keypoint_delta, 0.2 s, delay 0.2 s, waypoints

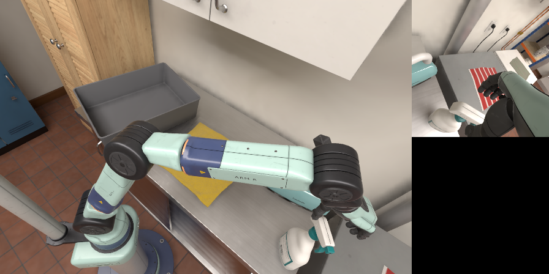R 346 495 191, 0 100 0, 100 0 -8, 64, tips 15 7 125, 21 86 125, 4 86 125, -12 87 122, -27 90 109. Camera 807, 6 76 65, 100 -8 0

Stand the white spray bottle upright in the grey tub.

R500511498508500500494500501t500506500i500493500m500493500r500493500l500494500
